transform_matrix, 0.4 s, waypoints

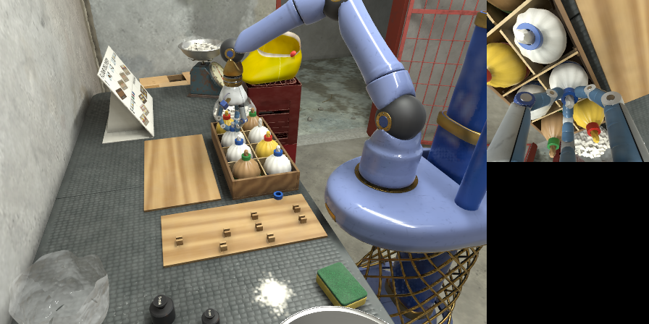R 402 -366 116, 1 -1 -100, 52 -85 1, 20, tips 0 -16 145, 17 10 145, -15 9 146. Base. Camera 591 661 632, -18 -83 -53, -98 22 -1
matrix: 0.853 0.521 0.010 0.402 0.521 -0.853 -0.010 -0.366 0.003 0.014 -1.000 0.116; gripper: 0.020; thumb: 0.000 -0.016 0.145; index: 0.017 0.010 0.145; middle: -0.015 0.009 0.146
base: 0.000 0.000 0.000

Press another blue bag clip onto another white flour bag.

matrix: 0.853 0.522 0.010 0.402 0.522 -0.853 -0.010 -0.366 0.004 0.014 -1.000 0.115; gripper: 0.005; thumb: 0.001 -0.009 0.142; index: 0.002 0.002 0.138; middle: -0.003 0.006 0.141
